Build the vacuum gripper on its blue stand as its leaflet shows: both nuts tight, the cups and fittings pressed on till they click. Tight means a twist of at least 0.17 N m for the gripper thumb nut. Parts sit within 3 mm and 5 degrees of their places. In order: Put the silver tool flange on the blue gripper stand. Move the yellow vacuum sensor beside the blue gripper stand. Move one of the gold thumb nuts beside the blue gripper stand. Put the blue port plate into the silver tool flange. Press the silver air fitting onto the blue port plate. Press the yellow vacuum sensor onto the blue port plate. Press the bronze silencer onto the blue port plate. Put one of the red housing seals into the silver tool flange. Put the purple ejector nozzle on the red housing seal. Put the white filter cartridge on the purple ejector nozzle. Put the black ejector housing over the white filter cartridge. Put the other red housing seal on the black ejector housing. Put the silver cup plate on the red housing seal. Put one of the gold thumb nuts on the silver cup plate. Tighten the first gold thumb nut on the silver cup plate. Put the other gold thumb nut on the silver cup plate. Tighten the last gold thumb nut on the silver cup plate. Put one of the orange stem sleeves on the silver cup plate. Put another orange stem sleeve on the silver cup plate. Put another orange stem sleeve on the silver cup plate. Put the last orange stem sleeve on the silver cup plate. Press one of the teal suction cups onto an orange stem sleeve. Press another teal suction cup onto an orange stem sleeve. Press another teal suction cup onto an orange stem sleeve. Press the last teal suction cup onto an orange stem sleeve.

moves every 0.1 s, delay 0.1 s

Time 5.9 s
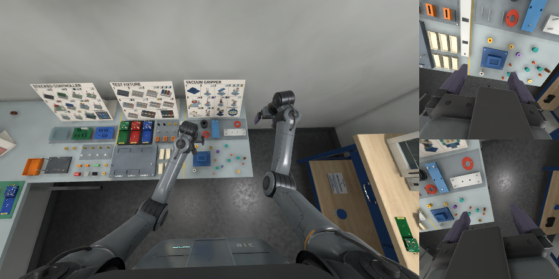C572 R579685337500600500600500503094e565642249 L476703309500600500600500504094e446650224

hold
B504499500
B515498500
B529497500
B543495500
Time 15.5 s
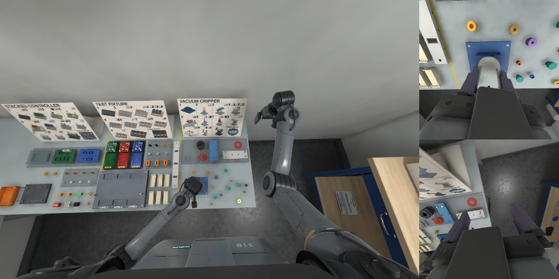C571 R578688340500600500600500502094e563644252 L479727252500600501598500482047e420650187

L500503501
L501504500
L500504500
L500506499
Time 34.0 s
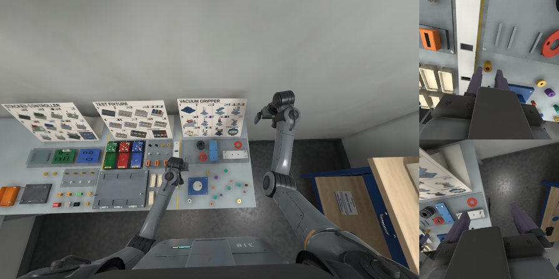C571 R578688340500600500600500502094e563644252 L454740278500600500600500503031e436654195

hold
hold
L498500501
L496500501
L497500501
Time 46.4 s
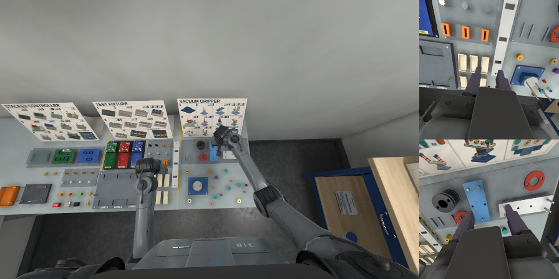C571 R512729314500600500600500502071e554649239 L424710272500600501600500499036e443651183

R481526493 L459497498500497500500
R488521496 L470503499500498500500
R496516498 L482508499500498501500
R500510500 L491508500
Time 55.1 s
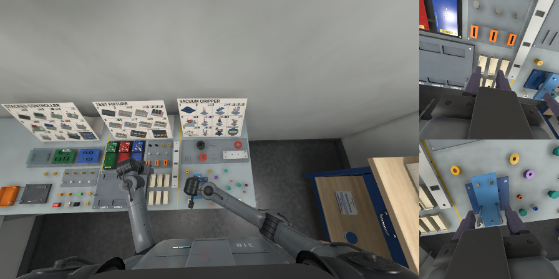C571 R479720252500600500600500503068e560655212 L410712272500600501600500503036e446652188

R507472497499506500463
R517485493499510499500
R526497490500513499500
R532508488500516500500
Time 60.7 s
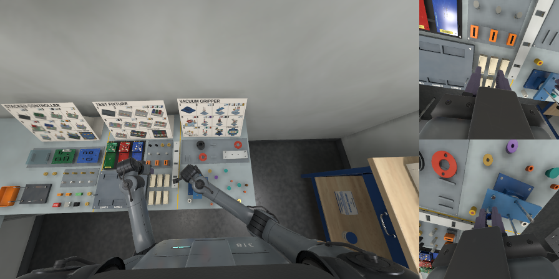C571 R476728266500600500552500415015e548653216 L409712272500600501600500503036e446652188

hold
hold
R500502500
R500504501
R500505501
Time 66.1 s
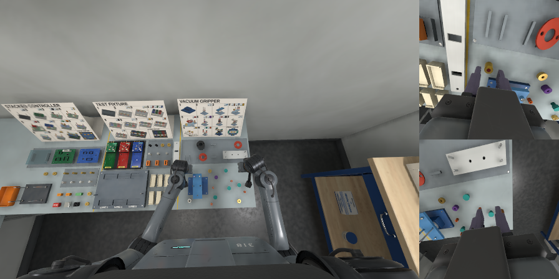C571 R548713276500600500600500503028e561651187 L460741275500600500600500504037e438654194

L499516501
L500513501
L500507501
hold
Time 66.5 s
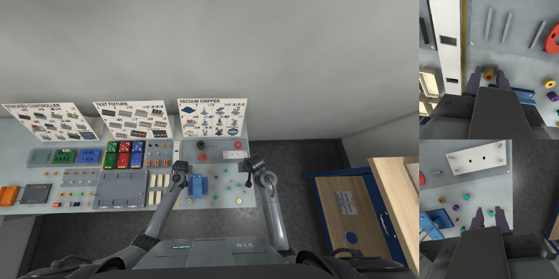C571 R548713276500600500600500503028e561651187 L460747275500600500600500504037e440654196

hold
L500500499500500500473
hold
hold
hold
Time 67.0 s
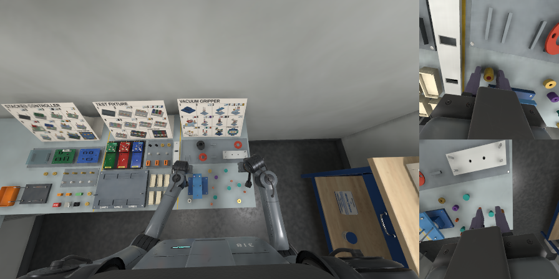C571 R548713276500600500600500503028e561651187 L460747275500600500600500504037e440654196

hold
hold
hold
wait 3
L500494500
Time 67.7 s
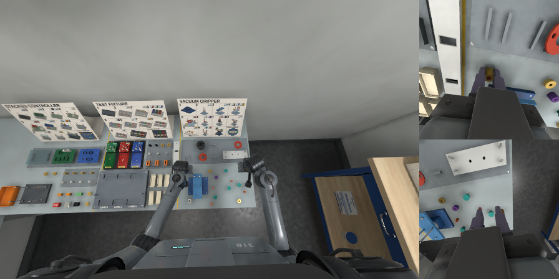C571 R548713276500600500600500503028e561651187 L460747275500600500600500504020e440654196

L500486500
L500476499
L501467498
L502458495500500500500
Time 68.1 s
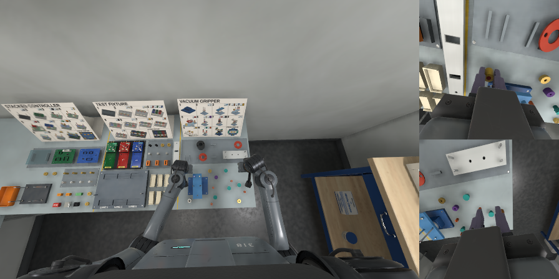C571 R548713276499600500600500503028e561651187 L460736275500600500600500504020e437653192

L504452491
L508451484
L512454479
L516461471
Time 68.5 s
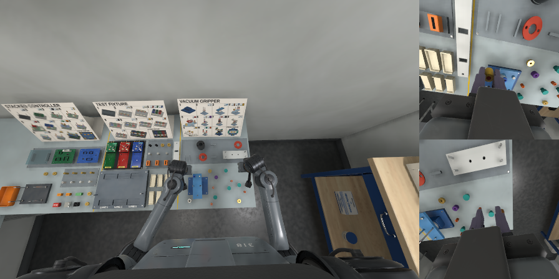C571 R548713276499600500600501503028e561651187 L463718270500600501600500504020e427651187

L519469465
L522483458
L523498455
L522514458
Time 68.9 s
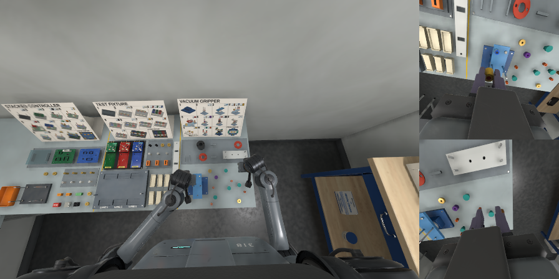C571 R548713276499600500600501503028e561651187 L472707254499600501600500503020e411648186

L519525464
L514530474
L508532483
L504529492
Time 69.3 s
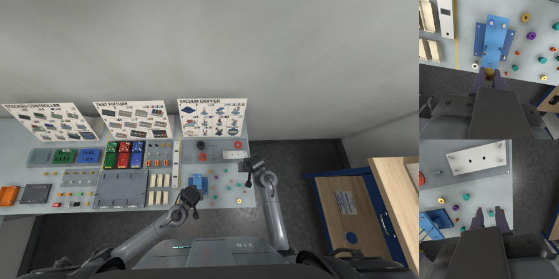C571 R548713276500600500600500503028e561651187 L479718240499600501600501503020e410647185

L502524497
L501516499
L499510500
L499505501
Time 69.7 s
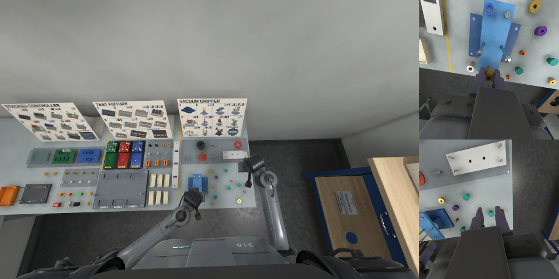C571 R548713276500600500600500503028e561651187 L480727238500600500600500503020e414647183

hold
hold
hold
L499501500
L499503500
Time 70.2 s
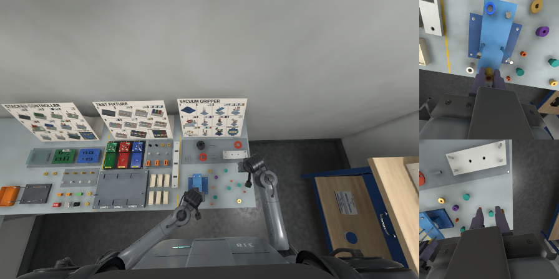C571 R548713276500600500600500503028e561651187 L479728238500600500600500504020e414647183

L500504500
L500503500
L500503500
L500503500
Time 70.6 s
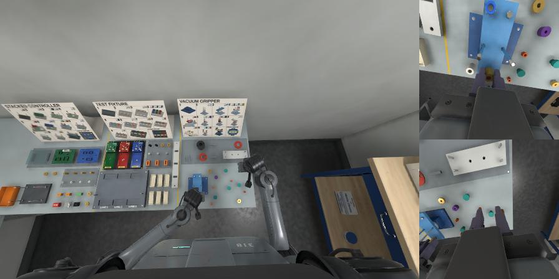C571 R548713276500600500600500503028e561651187 L479729238500600501600500504020e415648182

L501502500
hold
L500500500
hold
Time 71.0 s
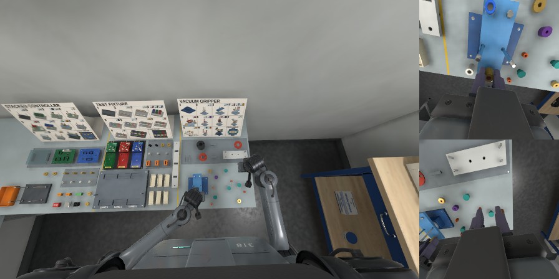C571 R548713276500600500600500503028e561651187 L479730238500600501600500504020e415648182

hold
L500502500
L500505500
L500506500
L500505500
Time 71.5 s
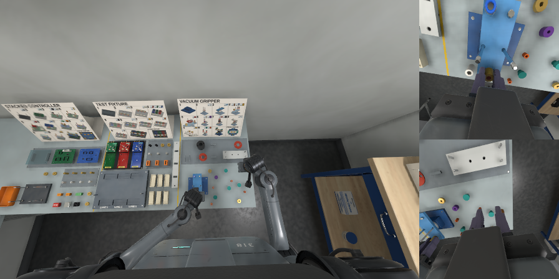C571 R548713276500600500600500503028e561651187 L479732238500600500600500504020e416648182

L500505500
L499506500
hold
hold
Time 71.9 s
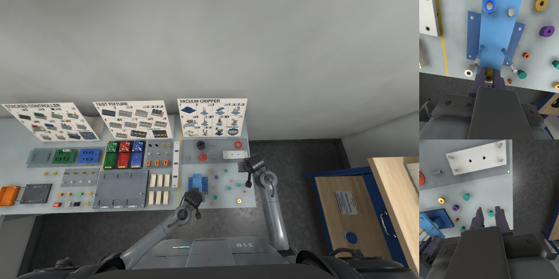C571 R548714276500600500600500503028e561651187 L479732238500600501600500503020e416648182

hold
L499506501
L499507501
hold
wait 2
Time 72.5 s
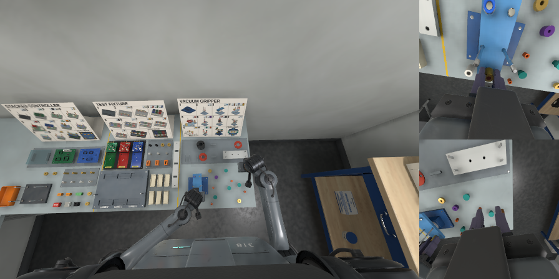C571 R548713276499600500600500503028e561651187 L479732238500600501600500503020e416648182

L499502501
L499499501500499500515
L499498500500499500514
hold
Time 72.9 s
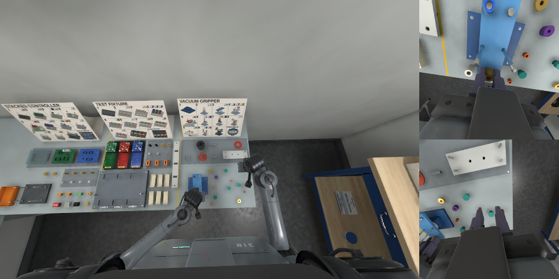C571 R548713276500600500600500503028e561651187 L479732238500600501600500504020e416648182

hold
hold
hold
L500499501
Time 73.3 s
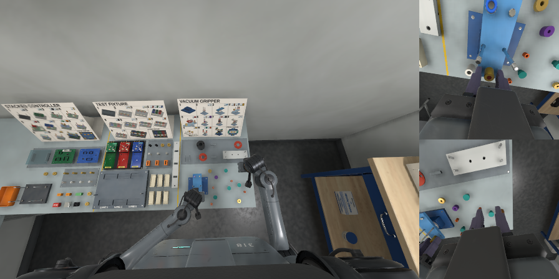C571 R548713276500600500600500503028e561651187 L479731238500600501600500504034e415648182

L500492500
L499484500
L496478502
R500500499500500500504 L491476505
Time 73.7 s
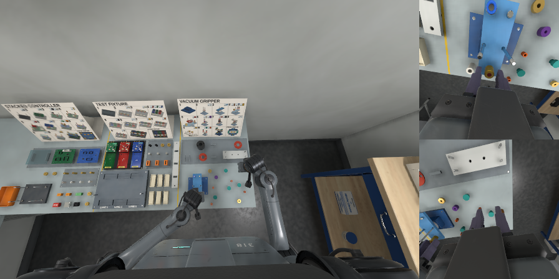C571 R548713276500600500600500503028e561651187 L479726238500600501600500504034e412647182

R502502494 L479476510
R506506488 L467477516
R510511480 L460481520
R514515474 L457486522
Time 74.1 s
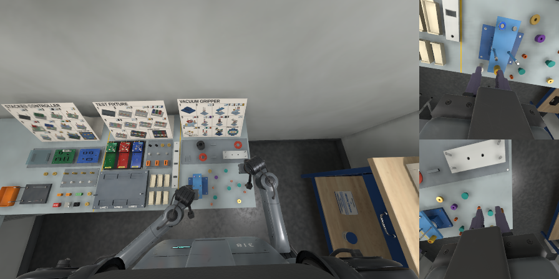C571 R549715272499600500600501503032e563650182 L468716244500600501600500504034e413644174

R517520469 L455489521
R516524468 L455490520
R514527472 L455491521
R512528479 L455492522
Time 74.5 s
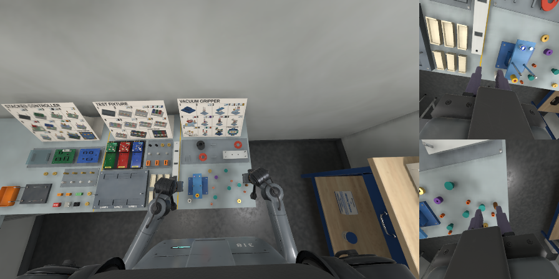C571 R556725259500600500600500502032e572645173 L448711253501600500600499504034e430643166

R508527488 L455493523
R505523494 L455496523
R502517498 L455498523
R500512500 L456499523
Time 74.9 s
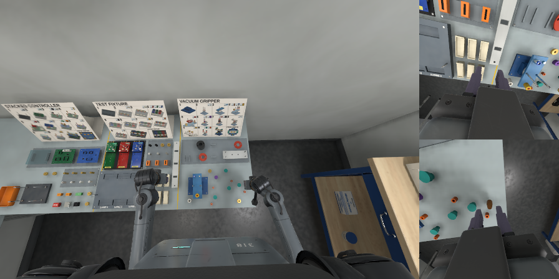C571 R560736254500600500600500503032e578644173 L425708264501600501600499504034e445648175

R500506500 L461503521
L467507518
L478510512
R500500500 L488511507
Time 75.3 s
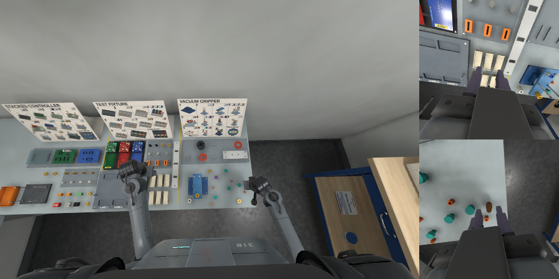C571 R560738254500600500600500503032e578644174 L412710270501600501600499504034e446652187

L495508502
hold
L500500500
hold
